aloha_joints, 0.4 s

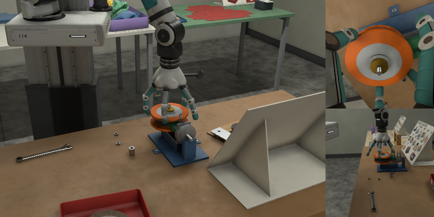R joints -58 42 106 0 32 107, 333 436 107, 0 0 -100, 65 -76 0, 117, tips 0 -68 147, 89 -29 145, 38 53 146, -39 53 147, -94 -30 144. Torso joints 861. Camera 1439 381 664, -89 3 -45, 3 100 1
[-1.008, 0.736, 1.853, 0.004, 0.551, 1.862, 0.74, 0.000, -0.068, 0.147, 0.089, -0.029, 0.145, 0.038, 0.053, 0.146, -0.039, 0.053, 0.147, -0.094, -0.030, 0.144, 0.861]

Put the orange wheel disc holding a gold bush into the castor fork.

[-1.008, 0.748, 1.850, 0.005, 0.540, 1.862, 0.65, 0.000, -0.050, 0.146, 0.089, -0.029, 0.145, 0.028, 0.038, 0.145, -0.029, 0.039, 0.146, -0.094, -0.030, 0.144, 0.861]
